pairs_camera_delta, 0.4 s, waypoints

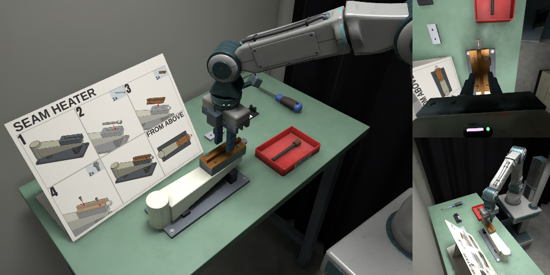R 44 13 894, 0 76 65, 67 48 -56, 30. Camera 730, -1 -76 -66

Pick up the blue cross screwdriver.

position x=+31 y=-44 z=+18 rotation rx=+1.2 ry=-9.6 rz=-7.6 grip=+22
